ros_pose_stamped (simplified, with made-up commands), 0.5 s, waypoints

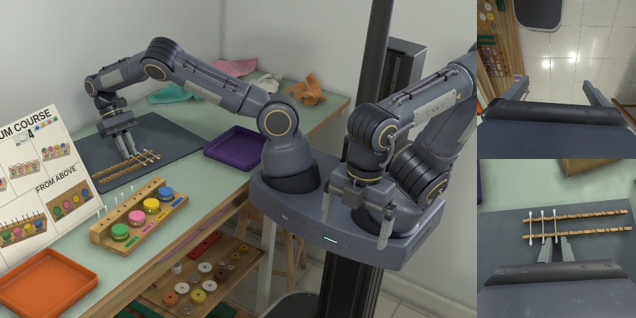R 218 -610 24, 6 60 -80, 99 -11 0, 17. L 396 203 264, 0 0 -100, 0 100 0, 110. Base. Camera 1292 570 977, -69 -50 -52, -61 79 5
right_pose: {position: {x: 0.2181, y: -0.6103, z: 0.0236}, orientation: {x: -0.705, y: -0.634, z: -0.236, w: 0.212}}
right_gripper: {position: 0.0171}
left_pose: {position: {x: 0.3961, y: 0.2032, z: 0.2638}, orientation: {x: 0.000, y: -1.000, z: 0.000, w: 0.001}}
left_gripper: {position: 0.1100}
base: {forward: 0.0000, left: 0.0000, turn_left: 0.000}

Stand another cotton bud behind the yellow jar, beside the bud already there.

right_pose: {position: {x: 0.2182, y: -0.6105, z: 0.0231}, orientation: {x: -0.706, y: -0.634, z: -0.234, w: 0.210}}
right_gripper: {position: 0.0001}
left_pose: {position: {x: 0.3960, y: 0.2039, z: 0.2637}, orientation: {x: 0.000, y: -1.000, z: 0.000, w: 0.000}}
base: {forward: 0.0000, left: 0.0000, turn_left: 0.001}
